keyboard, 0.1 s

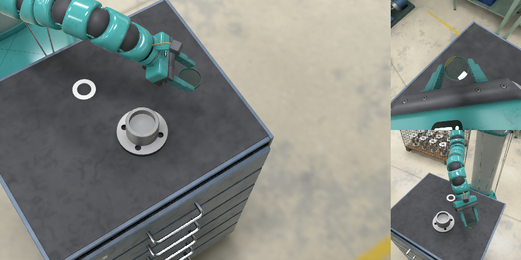R 77 1291 754, 70 71 -1, -3 1 -100, 56. Camera 2256, 7 90 43, 100 -7 0

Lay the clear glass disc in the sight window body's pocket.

> a12 r3 s10 x3
